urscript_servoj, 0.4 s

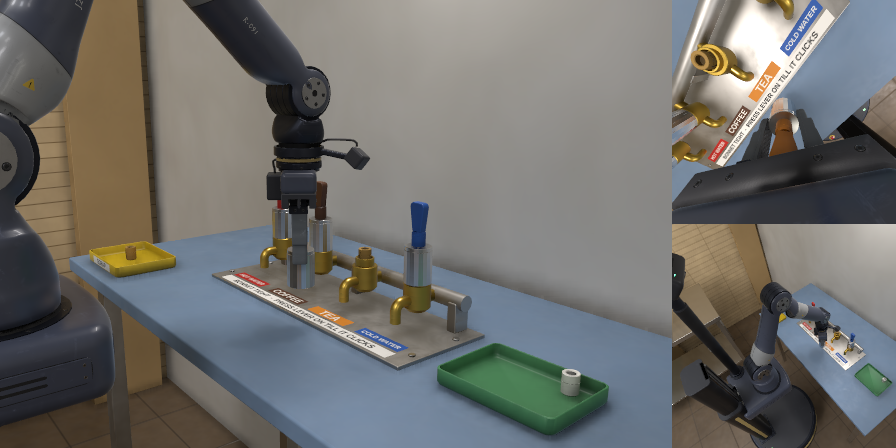R joints -1 36 99 0 45 -144, 464 5 117, 0 0 -100, -58 -81 0, 38. Torso joints 531. Base. Camera -41 -728 360, 60 77 -22, 79 -61 0
servoj([-0.0123, 0.6206, 1.7352, -0.0019, 0.7878, -2.5097])
rq_move(167)
set_torso([0.531])
set_base([0.000, 0.000, 0.0000])

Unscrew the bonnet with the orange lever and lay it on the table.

servoj([-0.0160, 0.7179, 1.8489, -0.0116, 0.5820, -2.3437])
rq_move(189)
set_base([0.000, 0.000, -0.0001])
